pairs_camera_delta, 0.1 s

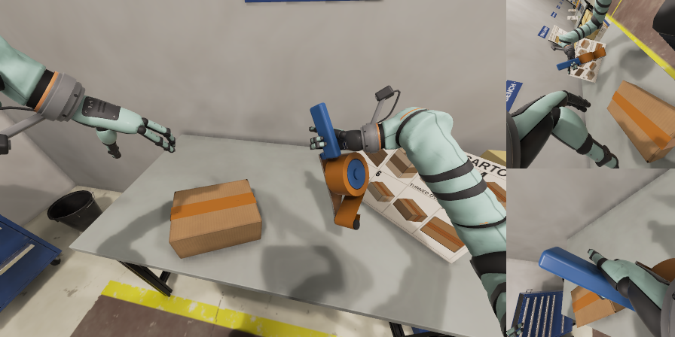R 130 -63 407, -99 9 -7, -6 7 100, 0, tips 55 81 66, 18 33 66, 4 34 60. L -215 -36 333, -9 49 87, -97 17 -19, 81, tips 13 10 103, 18 -89 104, 4 -89 106. Base. Head 0 33. Camera 564, 0 -75 -66

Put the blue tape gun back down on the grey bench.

R: position x=-1 y=+0 z=-1 rotation rx=-0.2 ry=+0.6 rz=-0.6 thumb thumb_x=-2 thumb_y=+0 thumb_z=+1 index index_x=+0 index_y=+1 index_z=-7 middle middle_x=+0 middle_y=+2 middle_z=-7 | L: position x=-1 y=+0 z=-1 rotation rx=+0.0 ry=+0.1 rz=-0.1 thumb thumb_x=+0 thumb_y=+0 thumb_z=+0 index index_x=+0 index_y=+0 index_z=+0 middle middle_x=+0 middle_y=+0 middle_z=+0 | base forward=+2 left=-45 turn_left=+3.0 | head pan=+0.1 tilt=+0.0
